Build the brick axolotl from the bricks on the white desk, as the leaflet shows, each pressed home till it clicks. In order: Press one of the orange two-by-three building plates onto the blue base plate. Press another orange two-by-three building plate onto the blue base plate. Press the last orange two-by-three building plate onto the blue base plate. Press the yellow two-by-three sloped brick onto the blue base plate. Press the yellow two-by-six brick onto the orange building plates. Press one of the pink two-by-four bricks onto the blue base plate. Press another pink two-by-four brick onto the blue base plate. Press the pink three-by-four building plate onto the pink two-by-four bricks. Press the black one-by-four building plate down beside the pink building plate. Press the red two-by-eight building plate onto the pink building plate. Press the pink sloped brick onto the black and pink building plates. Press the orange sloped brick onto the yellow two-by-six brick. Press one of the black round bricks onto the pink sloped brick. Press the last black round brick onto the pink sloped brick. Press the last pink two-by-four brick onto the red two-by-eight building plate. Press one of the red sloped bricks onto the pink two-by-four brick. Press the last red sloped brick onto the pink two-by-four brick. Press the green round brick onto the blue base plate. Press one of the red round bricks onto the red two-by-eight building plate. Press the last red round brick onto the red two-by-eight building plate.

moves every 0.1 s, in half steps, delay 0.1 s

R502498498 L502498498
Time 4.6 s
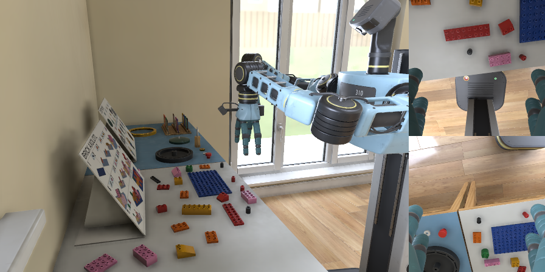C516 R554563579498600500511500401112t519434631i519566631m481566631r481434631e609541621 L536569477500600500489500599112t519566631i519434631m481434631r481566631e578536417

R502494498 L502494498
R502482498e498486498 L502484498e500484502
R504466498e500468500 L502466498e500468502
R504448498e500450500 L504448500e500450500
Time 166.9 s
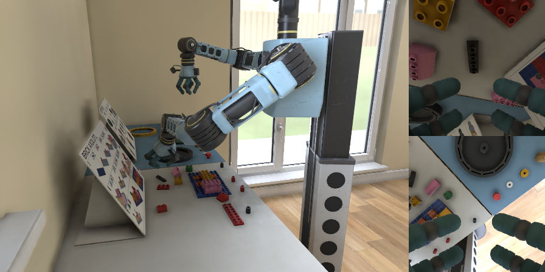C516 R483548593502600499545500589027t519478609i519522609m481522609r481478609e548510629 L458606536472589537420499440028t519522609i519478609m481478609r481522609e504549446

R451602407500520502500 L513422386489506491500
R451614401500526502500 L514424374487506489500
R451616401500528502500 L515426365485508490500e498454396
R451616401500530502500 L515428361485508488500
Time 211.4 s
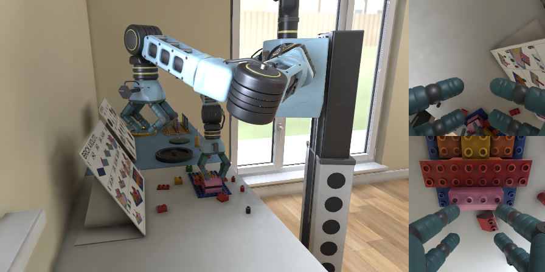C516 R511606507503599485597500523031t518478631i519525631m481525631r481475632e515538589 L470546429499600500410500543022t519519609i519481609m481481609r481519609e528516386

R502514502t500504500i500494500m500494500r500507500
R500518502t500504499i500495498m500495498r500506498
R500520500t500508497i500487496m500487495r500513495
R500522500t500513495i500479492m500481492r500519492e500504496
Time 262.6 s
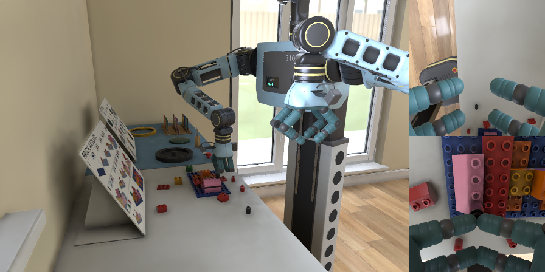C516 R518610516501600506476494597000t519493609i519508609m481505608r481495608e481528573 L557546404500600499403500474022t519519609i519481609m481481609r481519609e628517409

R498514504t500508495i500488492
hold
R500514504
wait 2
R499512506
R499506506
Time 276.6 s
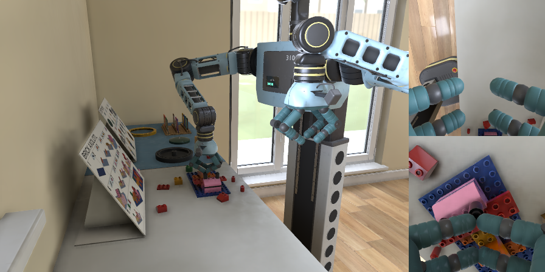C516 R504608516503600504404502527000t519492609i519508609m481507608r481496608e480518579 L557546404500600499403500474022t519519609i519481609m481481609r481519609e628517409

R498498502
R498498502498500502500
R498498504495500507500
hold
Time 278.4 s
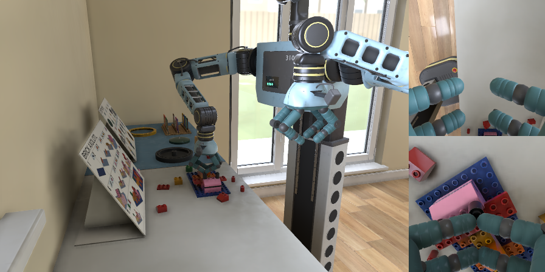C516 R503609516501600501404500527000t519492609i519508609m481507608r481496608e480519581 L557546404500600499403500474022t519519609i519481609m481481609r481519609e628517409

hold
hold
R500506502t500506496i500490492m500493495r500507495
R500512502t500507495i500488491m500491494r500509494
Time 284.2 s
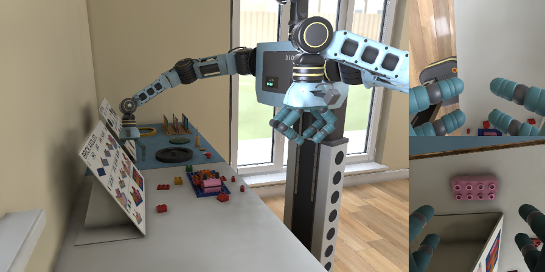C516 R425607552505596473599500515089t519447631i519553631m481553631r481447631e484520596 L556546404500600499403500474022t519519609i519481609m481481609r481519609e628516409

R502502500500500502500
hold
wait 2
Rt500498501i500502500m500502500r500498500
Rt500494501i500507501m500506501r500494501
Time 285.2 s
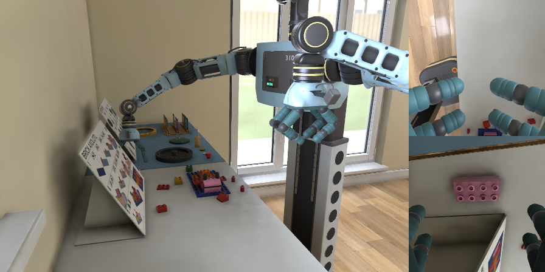C516 R425607551504596473599500515112t519435631i519565631m481565631r481435631e484520596 L556546404500600499403500474022t519519609i519481609m481481609r481519609e628517409

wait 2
R502504500t500506500i500494500m500494500r500506500
R504510498t500512500i500488500m500488500r500512500
R504516498500498500500t500511500
R504522498t500511499i500490499m500489499r500510499
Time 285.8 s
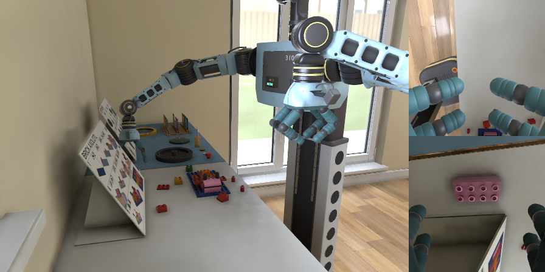C516 R425608551504596473599500515099t519443632i519558632m481558632r481442632e483520595 L556546404500600499403500474022t519519609i519481609m481481609r481519609e628517409

R504534498t500504499i500497499m500496499r500503499
R506546497500498502500t500504500i500496500m500496500r500504500
R506546497t500503500i500497500m500497500r500503500
R504542500t500508501i500488501m500488501r500512501
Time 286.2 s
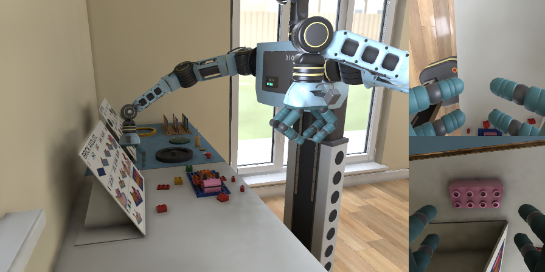C516 R425614551504596473599500516085t519450631i519552631m481551631r481448631e483524592 L556546404500600499403500474022t519519609i519481609m481481609r481519609e628517409

R502530500t500503500i500496500m500495500r500504500
R502518500t500498500i500500499m500501500r500500499
R502508500
R502502502500500500500i500503500r500497500
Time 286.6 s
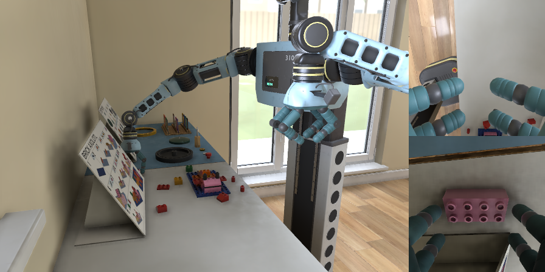C516 R425620550504596473599501517078t519453631i519547631m481546631r481453631e483527590 L556546404500600499403500474022t519519609i519481609m481481609r481519609e628517409

hold
Rt500506500i500493500m500494500r500507500
R500498500t500512500i500488500m500488500r500512500
Rt500512500i500488500
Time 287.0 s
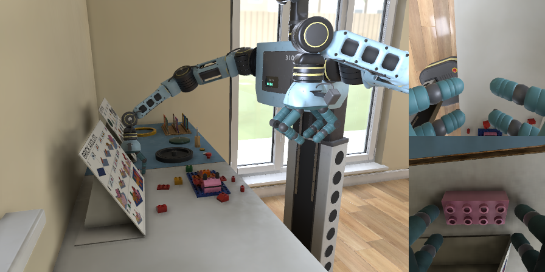C516 R425620551504596473599500517071t519457631i519544631m481544631r481456631e483527590 L556546404500600499403500474022t519519609i519481609m481481609r481519609e628517409

Rt500511500i500488500m500489500r500512500
Rt500503500i500495500m500495500r500505500
Rt500512498i500480497m500482497r500518497
Rt500522495i500465491m500469491r500531491
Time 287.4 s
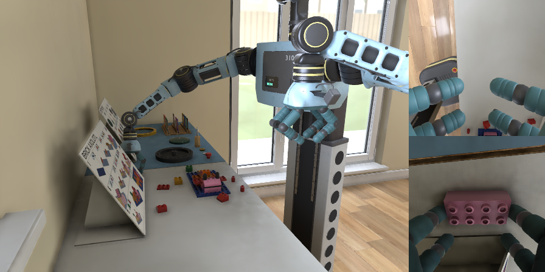C516 R425620550504596473599500517059t519463631i519538631m481533631r481467631e483527589 L556546404500600499403500474022t519519609i519481609m481481609r481519609e628517409

Rt500526493i500459487m500465488r500535488
Rt500523495i500462489m500480493r500521493
Rt500523495i500464490m500495499r500505499
R502498500t500517497i500472494m500508504r500492504
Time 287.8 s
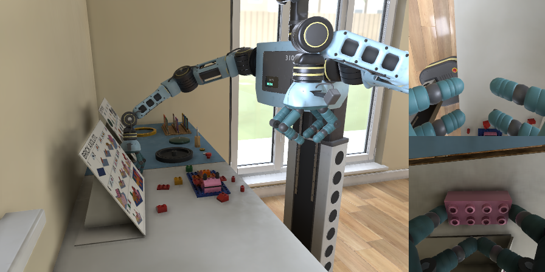C516 R425620550504596473599500517057t519465631i519538631m481507624r481494624e483527589 L556546404500600499403500474022t519519609i519481609m481481609r481519609e628517409

R502494500t500513499i500478497m500512505r500488505
R502488500t500510499i500482498m500515505r500485505
R502476500t500509499i500485498m500513503r500487503
R504468500t500508500i500487499m500511502r500490502
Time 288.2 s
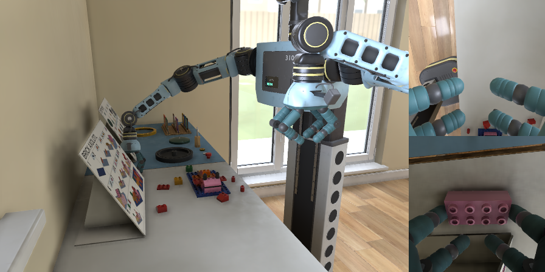C516 R425618550504596473599501517058t519464631i519539631m481520629r481480629e483526590 L556546404500600499403500474022t519519609i519481609m481481609r481519609e628517409

R504460500t500507500i500489499m500508501r500492501
R504458500t500508500i500486499m500503501r500497501
R502468502t500512498i500480497m500495499r500505499
Rt500517497i500473495m500487497r500513497
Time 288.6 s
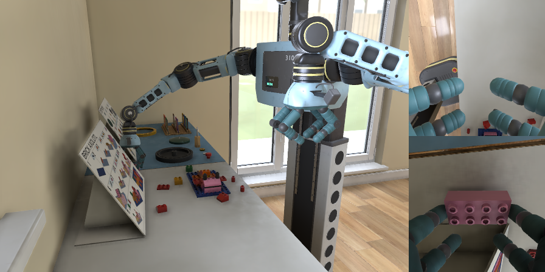C516 R425612550504596473599501517058t519464631i519538631m481526630r481475630e483522593 L557546404500600499403500474022t519519609i519481609m481481609r481519609e628517409

R502492502t500519496i500470493m500484495r500515495
Rt500517497i500473495m500491497r500509497
Rt500513498i500478496m500502500r500498500
Rt500510499i500482498m500509503r500491503
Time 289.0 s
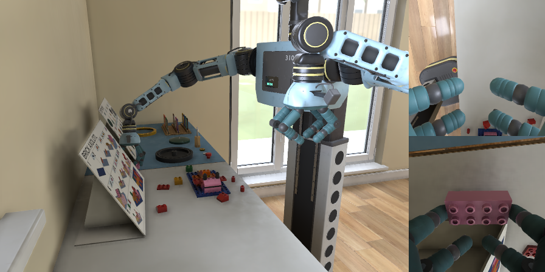C516 R425611550504596473599500517058t519465631i519539631m481514627r481487627e483522594 L556546404500600499403500474022t519519609i519481609m481481609r481519609e628517409

Rt500508499i500485498m500512503r500488503
Rt500507500i500487499m500510503r500490503
R504498500t500507500i500488499m500508502r500492502
Rt500509499i500485498m500501500r500499500
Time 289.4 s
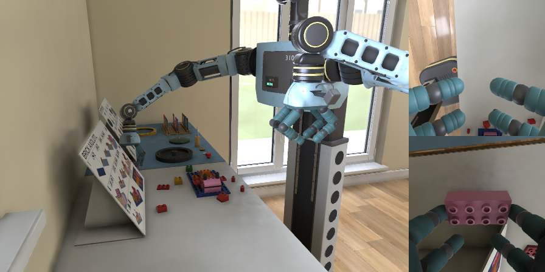C516 R425611550504596473599500517059t519464631i519539631m481526630r481475630e483522594 L556546404500600499403500474022t519519609i519481609m481481609r481519609e628517409

Rt500513498i500479497m500494498r500506498
Rt500518496i500472494m500486496r500514496
hold
Rt500515497i500475495m500494498r500506498
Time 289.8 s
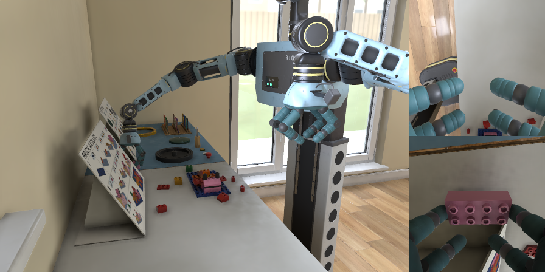C516 R425611550504596473599500517057t519465631i519539631m481516628r481484628e483522594 L556546404500600499403500474022t519519609i519481609m481481609r481519609e628517409

Rt500512498i500479497m500504501r500496501
R513494507500494500500t500508499i500485498m500510503r500490503
R530484515500484500500t500507500i500487499m500512503r500488503e507480527
R555478526500466500500t500506500i500488499m500510502r500490502e513472547
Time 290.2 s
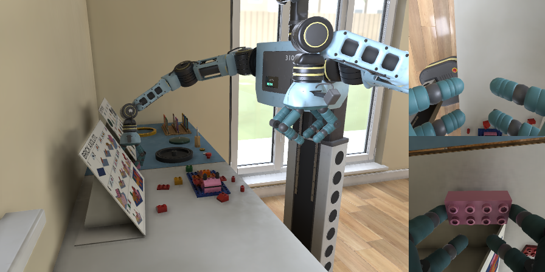C516 R427611551505596474598501520058t519464631i519539631m481522629r481478629e484521596 L556546404500600499403500474022t519519609i519481609m481481609r481519609e628517409

R576480536500446500500t500508500i500487499m500504501r500496501
R591486542500428498500t500512498i500482497m500497499r500503499
R597490541500412498500t500516497i500474495m500488497r500512497
R596494533500404498500t500520496i500469493m500484495r500516495
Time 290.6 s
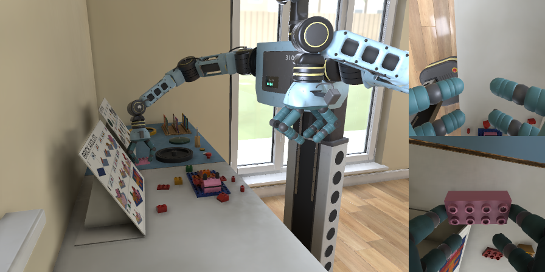C516 R440608557513596477585501553058t519465631i519539631m481523629r481478629e488517606 L557546404500600499403500474022t519519609i519481609m481481609r481519609e628516409

R595496521500398498500t500517497i500472494m500489497r500511497
R591496506500396498500t500514498i500476496m500499500r500501500
R587494488500396498500t500511499i500481498m500508503r500492503
R579492471500396498500t500509499i500484498m500512503r500488503
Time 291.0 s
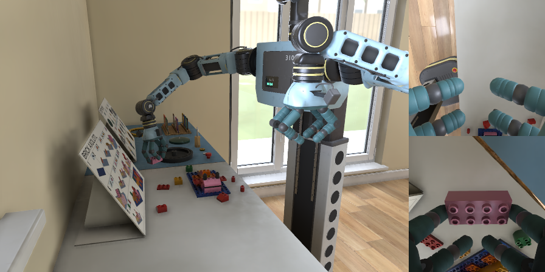C516 R455607559524596488542501591058t519465631i519539631m481515628r481485627e491516611 L556546404500600499403500474022t519519609i519481609m481481609r481519609e628517409

R571492456500398498500t500507500i500487499m500511503r500489503e483496474
R564490446500398498500t500506500i500488499m500509502r500491502
R562490443500398498500t500508499i500486499m500504501r500496501
R562486443502398498500t500512498i500481497m500496499r500504499
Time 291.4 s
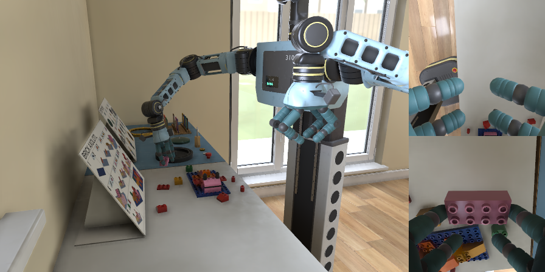C516 R466606552527596504484501599059t519464631i519539631m481526631r481474630e488515606 L556546404500600499403500474022t519519609i519481609m481481609r481519609e628516409

R564482442500398500500t500516497i500475495m500488497r500512497
R566478444500398500500t500518497i500471494m500486496r500514496
R568476446500398500500t500515497i500474495m500492498r500508498e476490446
R571474448500398498500t500512499i500479497m500502501r500498501
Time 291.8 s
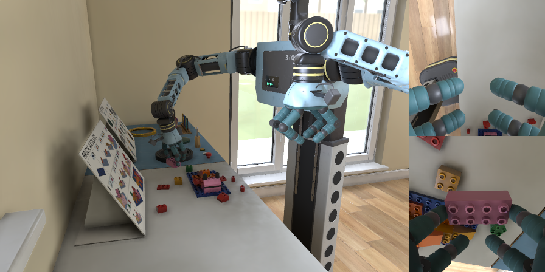C516 R476603542520596518431500573057t519465631i519539631m481515627r481486627e484515599 L557546404500600499403500474022t519519609i519481609m481481609r481519609e628516409

R575470451500400498500t500510499i500483498m500508502r500492502
R581466453500400500500t500508499i500486498m500511502r500489502
R587464452500400500500t500507499i500488499m500510502r500490502
R593466449500404500500t500506499i500489499
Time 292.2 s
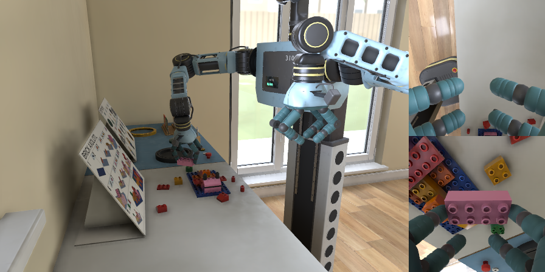C516 R489598533506596526403500522058t519464631i519539631m481524630r481476630e481513590 L557546404500600499403500474022t519519609i519481609m481481609r481519609e628517409

R597474447500412498500t500509499i500484498m500501500r500499500
R587490452500430498500t500513498i500478496m500493498r500507498
R566510464500454498500t500518497i500471494m500485496r500515496
R542530479500476498500
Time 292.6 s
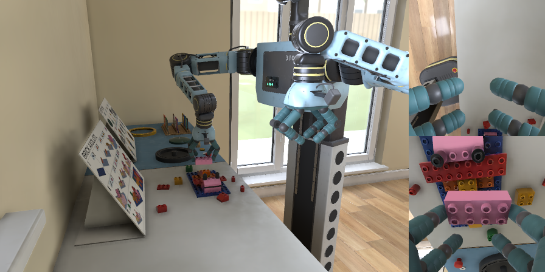C516 R503595525494596527402500479058t519464631i519538631m481521629r481480629e479513577 L557546404500600499403500474022t519519609i519481609m481481609r481519609e628517409

R521548494t500516497i500474495m500494498r500506498
R508554499t500513498i500479497m500504501r500496501
R502552504t500510499i500483498m500509503r500491503
R500542502t500508499i500486498m500511503r500489503
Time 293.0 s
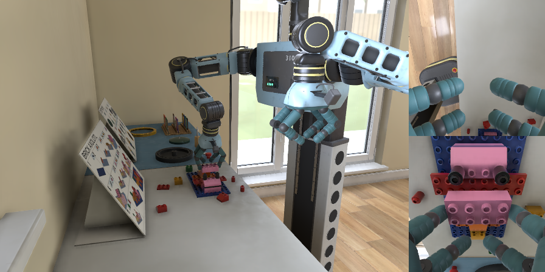C516 R506604524494596527403501475058t519464631i519539631m481518628r481483628e479518573 L557546404500600499403500474022t519519609i519481609m481481609r481519609e628517409

R500530502t500507500i500488499m500510503r500490503e501506490
R500518502m500507501e501504492
Rt500509499i500485498m500501500r500499500
Rt500513498i500479497m500493498r500507498
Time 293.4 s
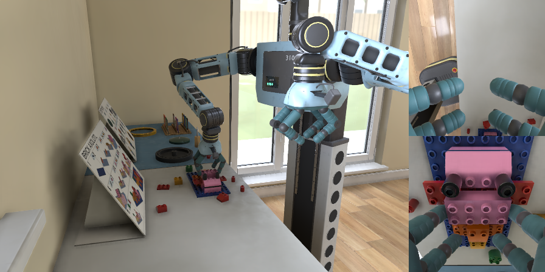C516 R506608524494596527403501475059t519464631i519539631m481527630r481474631e479519571 L557546404500600499403500474022t519519609i519481609m481481609r481519609e628517409

Rt500517497i500473495m500487497r500513496
hold
Rt500514498i500476496m500496499r500504499
Rt500511498i500481497m500504501r500496501
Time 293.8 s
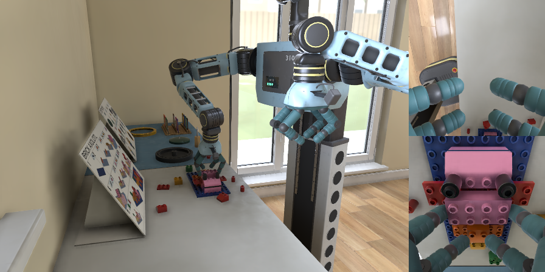C516 R506608524494596527403501475058t519465631i519538631m481515628r481485627e479519572 L557546404500600499403500474022t519519609i519481609m481481609r481519609e628517409

Rt500509499i500484498m500509502r500491502
R500502502t500508499i500487498m500510502r500490502
R500502504t500507500i500488499m500509502r500491502
Rt500508499i500486498m500504500r500496501
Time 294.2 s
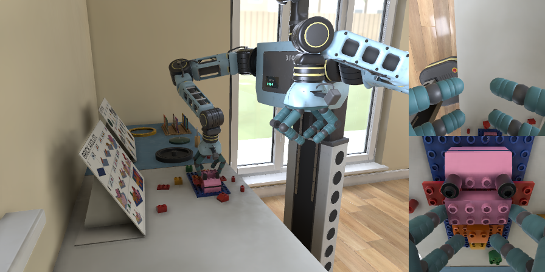C516 R506608524494596527403501475059t519464631i519539631m481525630r481476630e479519572 L557546404500600499403500474022t519519609i519481609m481481609r481519609e628517409

Rt500511498i500480497m500496499r500503499
Rt500515497i500475495m500489497r500511497
Rt500517497i500472494m500487496r500513496
Rt500516498i500474495m500492498r500508498
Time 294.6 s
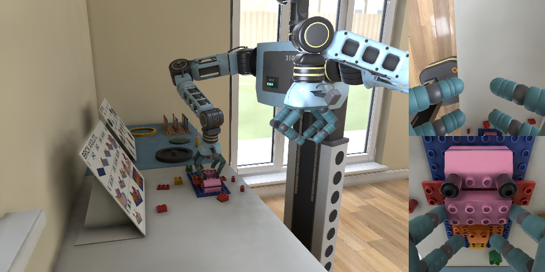C516 R506608524494596527403501475058t519465631i519539631m481518628r481482628e479519572 L557546404500600499403500474022t519519609i519481609m481481609r481519609e628517409

Rt500512499i500480497m500502501r500498501
R500502500496500502500t500509499i500483498m500508503r500492503
R500504498494500503500t500508500i500486499m500510503r500490503
R502508500t500507500i500488499m500509502r500491502
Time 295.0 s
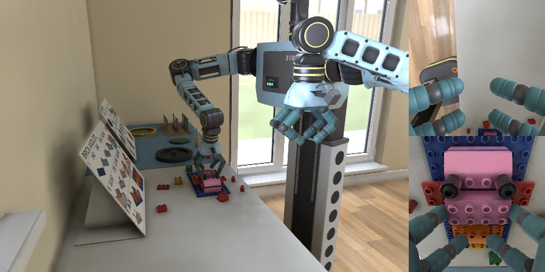C516 R506608524493596525403500475058t519464631i519539631m481521630r481479629e479519572 L557546404500600499403500474022t519519609i519481609m481481609r481519609e628517409

R502510500496500500500m500507501r500493501
R502508500t500510499i500484498m500501500r500499500
Rt500513498i500478497m500493498r500507498
R500504498t500518497i500471494m500485496r500515496
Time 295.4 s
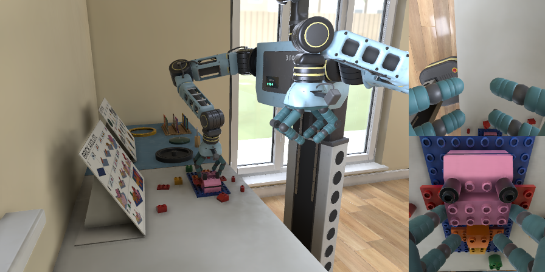C516 R506609523493597524403500475058t518464631i519539631m481525630r481475630e480520572 L557546404500600499403500474022t519519609i519481609m481481609r481519609e628517409

R500504496t500517497m500487497r500513497
R502504498t500515498i500475496m500495499r500505499
R504504500t500512498i500480497m500505501r500495501
R502506502t500509499i500484498m500510502r500490502
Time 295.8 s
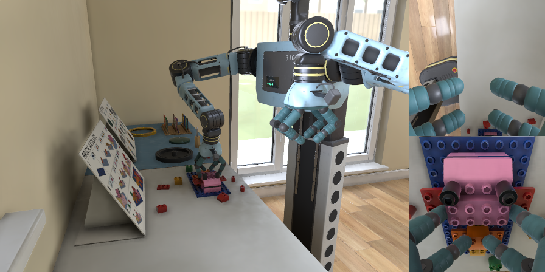C516 R506610523493597524403499475058t518465631i519539631m481515628r481485628e480520572 L557546404500600499403500474022t519519609i519481609m481481609r481519609e628517409

R500510504t500507500i500486499m500511503r500489503
R500506504t500506500i500488499m500509502r500491502
R500502504i500487499
R500500504t500510499i500483499m500498500r500502500
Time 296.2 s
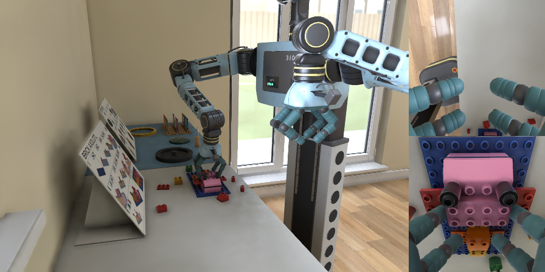C516 R506610523493597524403499475059t518464631i519539631m481526630r481474630e480520572 L557546404500600499403500474022t519519609i519481609m481481609r481519609e628517409

Rt500513498i500477497m500492498r500508498
Rt500516497i500473495m500487497r500513497
Ri500475495m500491497r500509497
Rt500513498i500478497m500498500r500502500
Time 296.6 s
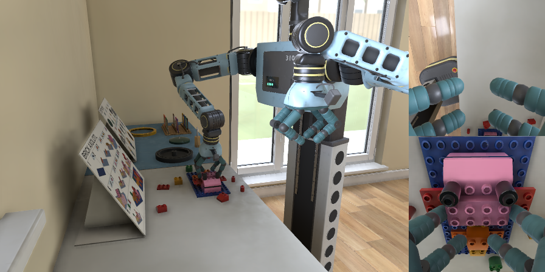C516 R506610523493597524403499475058t518465631i519539631m481516628r481484628e480520572 L557546404500600499403500474022t519519609i519481609m481481609r481519609e628517409

R500500502t500510499i500482498m500506502r500494502
Rt500505499i500491499m500503501r500497501
Rt500501500i500499500m500499499r500501499
Rt500498500i500502500m500499499r500501499
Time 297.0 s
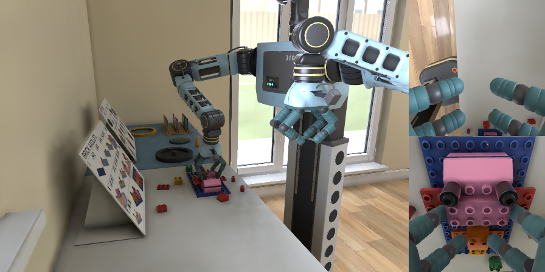C516 R506610523493597524403499475061t518463631i519540631m481518628r481482628e480520572 L557546404500600499403500474022t519519609i519481609m481481609r481519609e628517409

Rt500496500i500504500m500502499r500498499
Rt500490500i500510500m500516502r500484502
Rt500487500i500514500m500525503r500475503
Rt500494500i500507500m500523503r500477503
Ri500499500m500515501r500484501
